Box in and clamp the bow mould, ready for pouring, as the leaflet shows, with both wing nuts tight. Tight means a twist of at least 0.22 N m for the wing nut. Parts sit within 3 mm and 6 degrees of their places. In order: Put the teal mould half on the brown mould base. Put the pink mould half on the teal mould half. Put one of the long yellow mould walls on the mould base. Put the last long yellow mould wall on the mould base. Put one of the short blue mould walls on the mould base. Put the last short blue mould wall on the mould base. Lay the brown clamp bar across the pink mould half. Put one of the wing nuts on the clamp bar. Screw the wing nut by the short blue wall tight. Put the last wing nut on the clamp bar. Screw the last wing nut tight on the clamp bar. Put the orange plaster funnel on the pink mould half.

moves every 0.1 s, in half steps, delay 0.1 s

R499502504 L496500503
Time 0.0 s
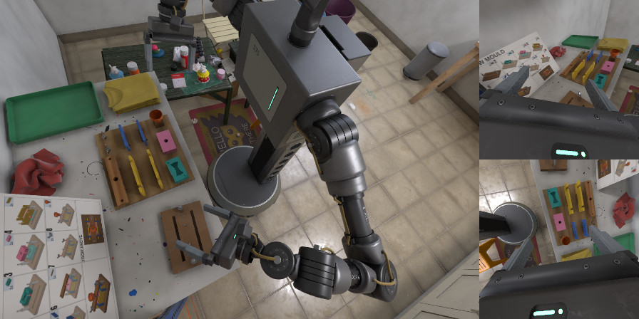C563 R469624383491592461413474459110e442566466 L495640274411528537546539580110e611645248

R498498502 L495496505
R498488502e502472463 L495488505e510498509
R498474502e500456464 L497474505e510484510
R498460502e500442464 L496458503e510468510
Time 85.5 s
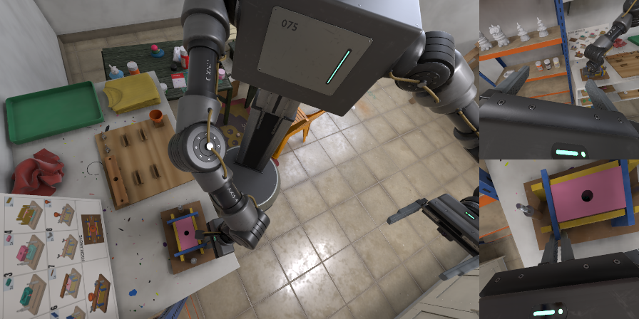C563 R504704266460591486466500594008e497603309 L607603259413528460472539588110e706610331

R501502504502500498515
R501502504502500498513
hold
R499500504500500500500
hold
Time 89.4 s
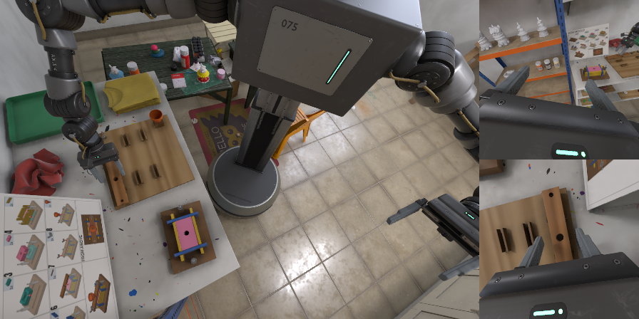C563 R415702323520590461411500455063e406589391 L607603259413528460472539588110e706610331

hold
hold
hold
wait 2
R503508504500500500503
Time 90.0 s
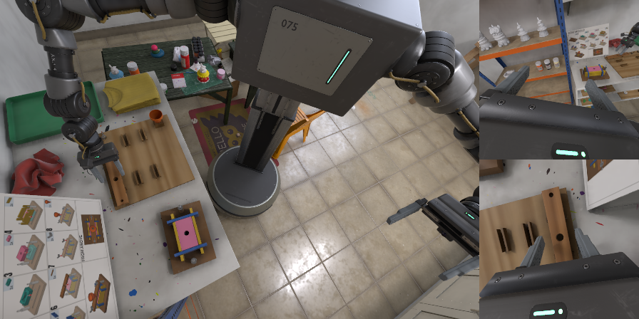C563 R414702323520590461411500455060e406589391 L607603259413528460472539588110e706610331

R503516504500500500493
R502528502
R502534502500502500489
R504530501
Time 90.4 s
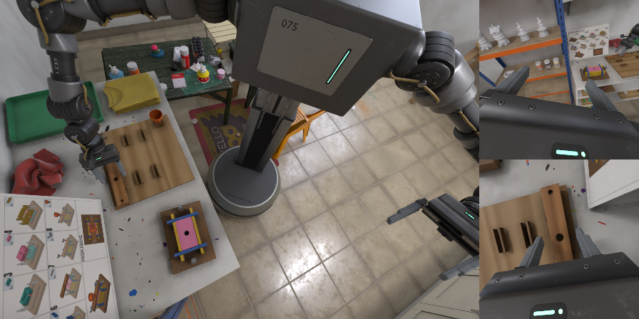C563 R415706323520590461411500455057e407591390 L607603259413528460472539588110e706610331

R502520502
R500510502
hold
hold
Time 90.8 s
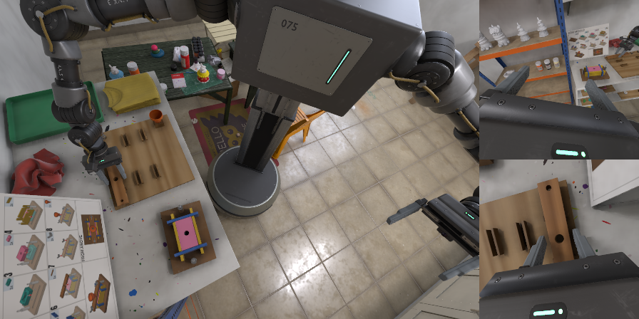C563 R415709323520590461410500455053e408594388 L607603259413528460472539588110e706610331

R500500502500500500473
hold
hold
hold
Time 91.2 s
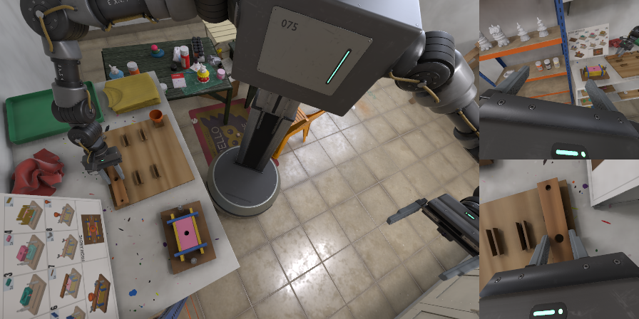C563 R415709323520590461410500455038e408594388 L607603259413528460472539588110e706610331

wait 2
R502490502
R504478499
R517464491
R535456480
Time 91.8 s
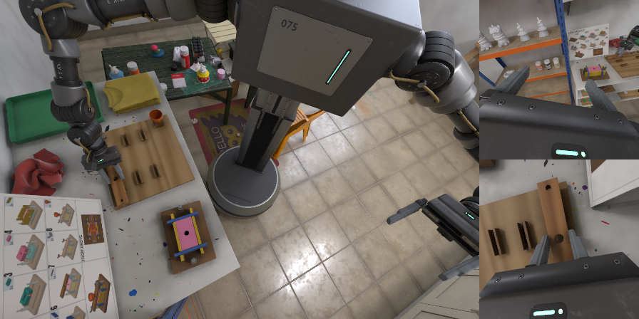C563 R415707323520590461410500455038e407593389 L607603259413528460472539588110e706610331

R559454464498502500500
R580456448
R595464439500504498500e508494438
R596468435500504498500
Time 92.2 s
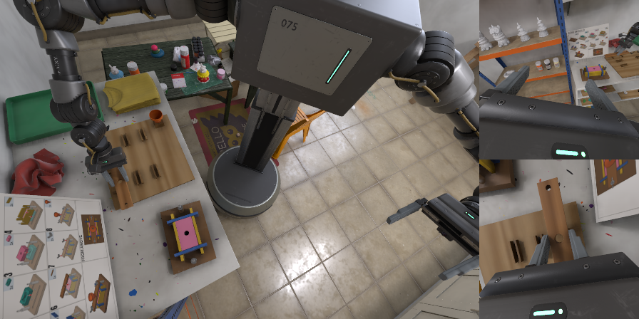C563 R425699317519590460410499456038e407589388 L607603259413528460472539588110e706610331

R597472437500504500500
R597472437500504500500
R599472438500504500500
R599472437500504500500
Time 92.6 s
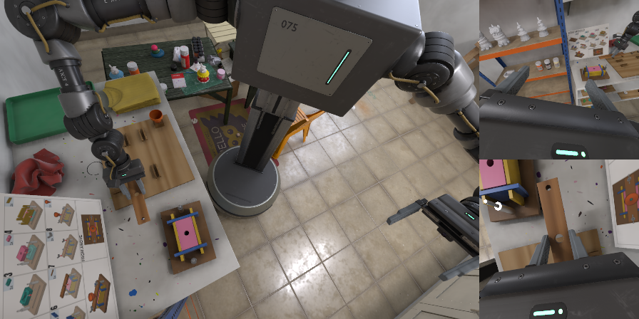C563 R444693304518590460409500459038e409589376 L607603259413528460472539588110e706610331

R597472437500504500500
R599472437500504500500e545498397
R599474437500504500500e553496394
R597476439500504500500
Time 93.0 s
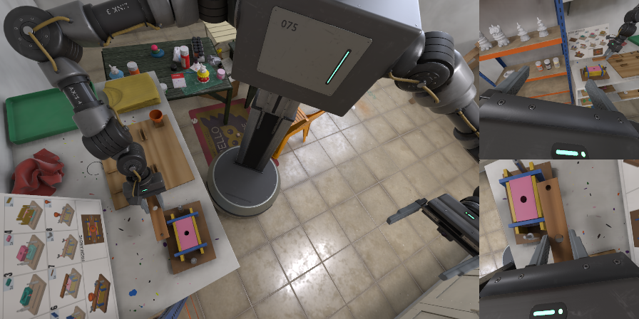C563 R463687291517590459408500462038e415589359 L607603259413528460472539588110e706610331

R594480441500504500500
R584486447500504500500
R566502458500504500500
R548514470
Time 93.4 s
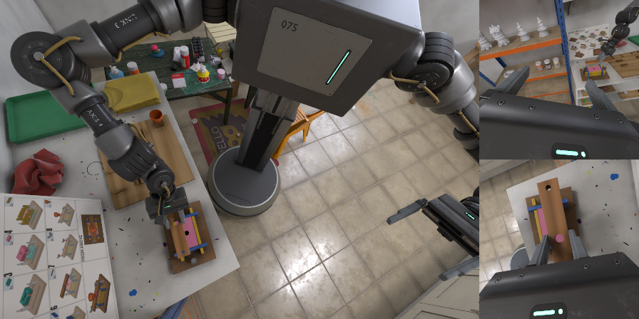C563 R481683279516590459407500464038e426589342 L607603259413528460472539588110e706610331

R526520485
R510518496
R500512502
R501506504
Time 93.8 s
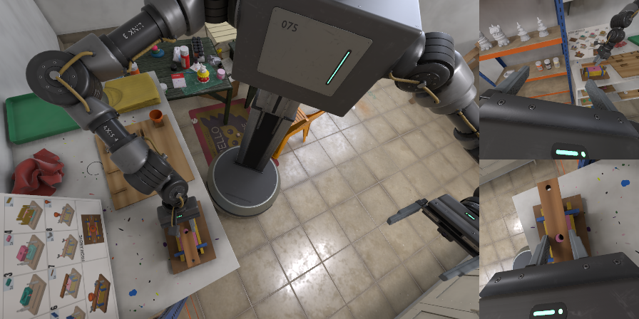C563 R487686274516590459406500465038e431592336 L607603259413528460472539588110e706610331

R501502504
hold
R500502502
hold
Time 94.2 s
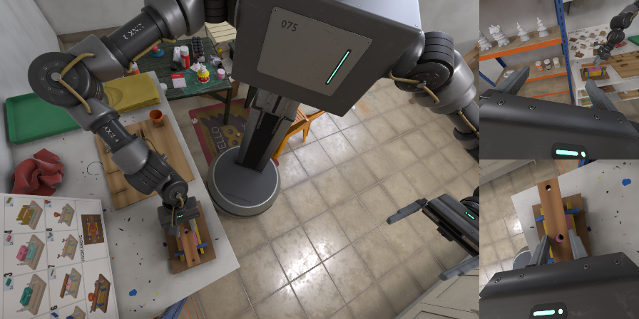C563 R487687274516590459406500465038e431593336 L607603259413528460472539588110e706610331

hold
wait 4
R499504504500502502500
R499508504502502502500
R499512504
